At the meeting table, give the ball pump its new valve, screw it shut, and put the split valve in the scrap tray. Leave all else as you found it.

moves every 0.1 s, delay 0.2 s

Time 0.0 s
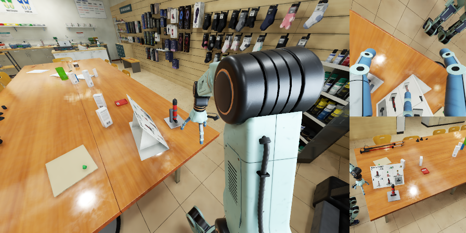C537 R528617369500600500424500434142t500418647i571541647m429541647e527519289

hold
B504498500
B513492500
B525485500
B536478500
B545472500
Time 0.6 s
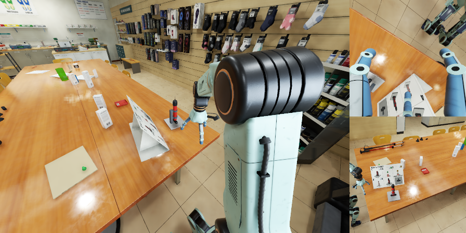C536 R528616369500600500424500434142t500418647i571541647m429541647e527519289

B550469500
B551469500
B548471500
B542474500
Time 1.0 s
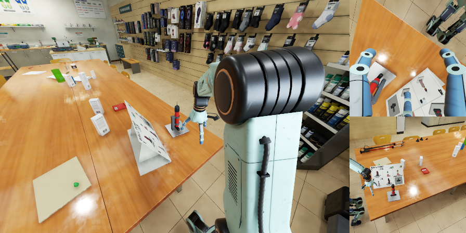C537 R528617369500600500424500435142t500418647i571541647m429541647e528519286

B534479500
B522486500
B510494500
hold
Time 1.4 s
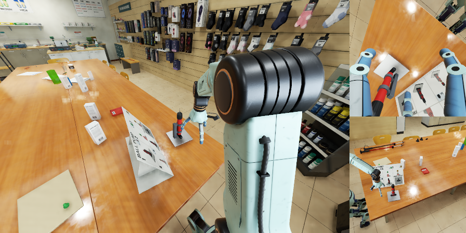C537 R528617369500600500424500435142t500418647i571541647m429541647e528519287

hold
hold
hold
hold
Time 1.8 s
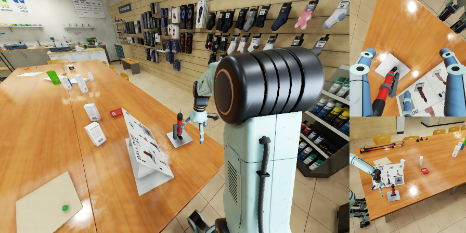C537 R528617369500600500424500434142t500418647i571541647m429541647e527519290

hold
R499498501500507500500t500503500i497498500m503498500
R498496503500515500500t500512500i490494500m510494500
R496493506500528500500i490494500m510494500
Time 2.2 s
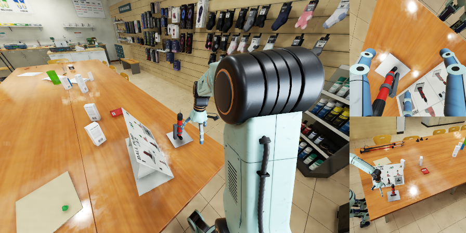C537 R528617369500600500424500435142t500418647i571541647m429541647e527519289

R495490508500540500500t500510499i491495499m509495499
R494487510500548500500t500507499i491495499m509495499
R493486512500552500500t500506500i490495500m510495500
R492485512500554500500t500505500i489494500m511494500
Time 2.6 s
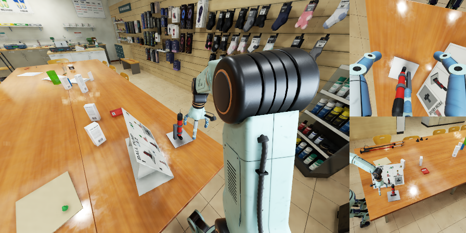C537 R526613372500600500402500478120t500431646i559534647m441534647e527519290

R492485512500554500500t500506500i489494500m511494500
R493485512500555500500t500507500i490494500m510494500
R493486511500555501500t500508500i490494500m510494500
R492486511500555501500t500509500i490494500m510494500
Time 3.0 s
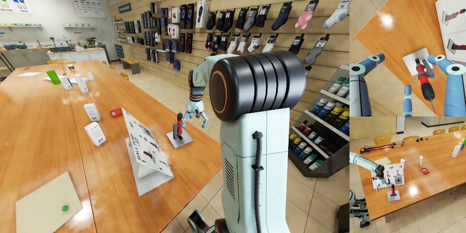C537 R523606377501600500417501555096t500439646i546527646m454527646e527521293

R492486511500554500500t500509500i490494500m510494500
R493487511500554500500t500509500i491495500m509495500
R493487512500554500500t500511500i496497500m504497500
R494486512500554500500t500512500i496498500m504498500
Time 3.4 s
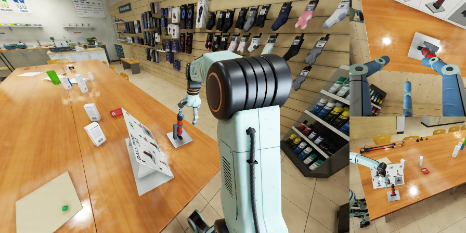C537 R519600382500600500484500599072t500450646i535520647m465520647e526522296

R494486513500555500500t500511500
R493486513500555500500t500507499i488493497m512493497
R492487514500554500500t500504500i499499500m501499500
R492490515501554500500t500509498i489494497m511494497
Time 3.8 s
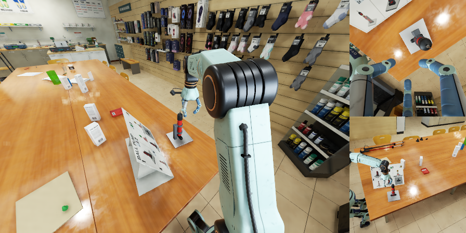C537 R517594387500600499561501579056t500463646i530518647m470518647e526524301

R491494517501554500500t500501500i505503501m495503501
R490496517500555500500t500499501
R490499517500555500500
R490500517500554500500
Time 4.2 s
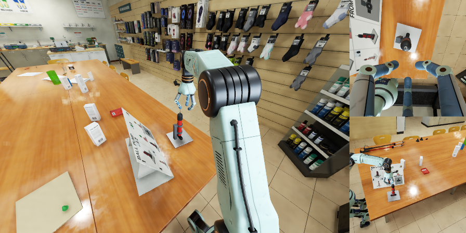C537 R513590394500600500600500509043t500468645i525514645m475514645e525528307

R489501517500554500500
R489502516501551500500
R490502514501545500500
R493501509500533500500
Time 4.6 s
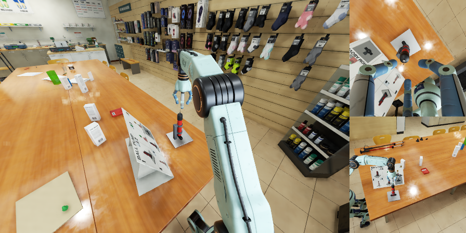C537 R508590401500600500576500435053t500466647i530517646m470517646e523535315

R496501505500519500500
R498501503500509500500
R498500501500504500500
R499500501500502500500
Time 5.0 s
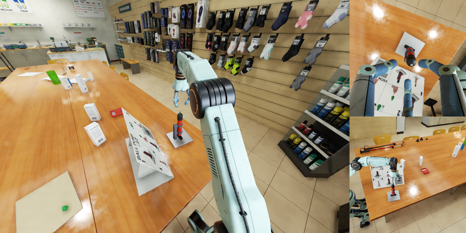C537 R506591405500600500544500410053t500466647i530517646m470517646e522540320

hold
hold
hold
R501502493
R503505487
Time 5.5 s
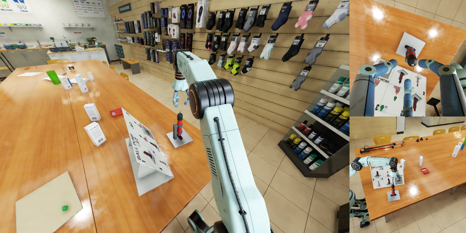C537 R505591405500600500540500408053t500466647i530517646m470517646e521540321

R502513485
R501522487
R500527493
R499529497
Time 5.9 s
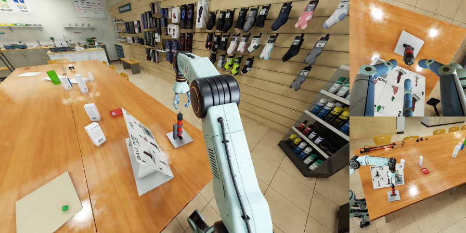C537 R506594401500600500540500408053t500466647i530517646m470517646e522536316

R499530499
R500529500
R501523500
R501516500
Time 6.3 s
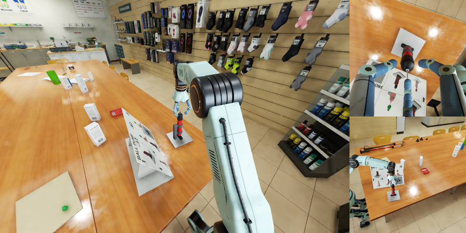C537 R506606399500600500540500408053t500466647i530517646m470517646e521534314

R501508500
hold
R500500500
hold
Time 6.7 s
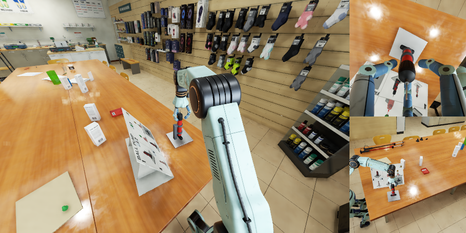C537 R506614399500600500540500408053t500466647i530517646m470517646e521535315

Rt500506499i496498500m504498500
hold
R500500500500499500500t500505500
Rt500504500i496498500m504498500
Rt500504500i497498500m503498500
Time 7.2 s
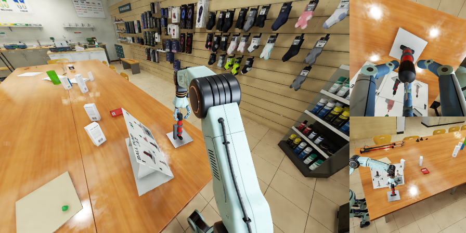C537 R506614399500600500540500408045t500471646i527516646m473516646e521535315

Rt500505500i497498500m503498500
Rt500504500i497498500m503498500
Rt500499500i497498500m503498500
Ri497498501m503498501
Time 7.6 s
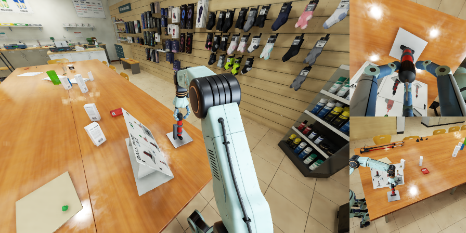C537 R506614399500600500541500409038t500474647i524514646m476514646e521535315

R500500499i496498500m504498500
R500500500500498500500i496498500m499500500
R499500500500488500500i495497500m499500500
R499500500500475500500t500507498i491495496m510495496
